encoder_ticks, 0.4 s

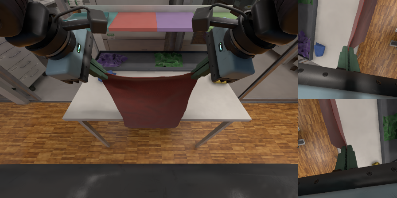R joints 138 47 -84 130 95 -83 -7, 416 -135 1151, 42 20 -89, 90 0 43, 2. L joints 137 47 -84 130 95 -83 -7, 417 132 1148, 42 -21 -88, -90 0 -43, 2. Torso joints 438. Base. Head 0 52. Camera 172 0 1344, 62 0 -78, 0 -100 0
3617,2587,1095,3523,3131,1103,1964,2,3612,2584,1093,3523,3123,1109,1965,2,438,0,0,2048,2047,2634

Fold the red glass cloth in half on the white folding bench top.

3579,2583,1073,3497,3084,1124,1938,0,3575,2578,1073,3493,3081,1129,1934,0,438,0,0,2048,2048,2633
